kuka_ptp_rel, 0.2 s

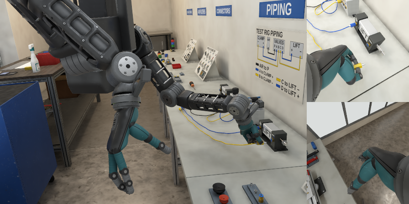R joints 13 142 -41 139 -99 47 -2, 323 -524 1132, 57 3 -82, -54 -74 -40, 96, tips 15 -12 123, 21 106 124, 4 106 125, -13 107 122. L joints 26 6 -33 77 -5 -88 144, 606 131 861, 51 -31 -80, 17 -88 45, 3, tips 18 -34 106, 18 -58 107, 7 -45 62, -10 -44 55. Torso joints 461. Base. Camera 502 -1007 1447, -29 91 -31, 96 27 -9

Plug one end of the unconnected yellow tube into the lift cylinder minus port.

L: PTP_REL {A1 0.80, A2 0.27, A3 3.15, A4 -4.00, A5 0.96, A6 1.52, A7 1.37}
L: GRIP(0.0)
L: SET_thumb({thumb_x 0.0, thumb_y -1.1, thumb_z -1.1})
L: SET_index({index_x -0.1, index_y 2.1, index_z -1.1})
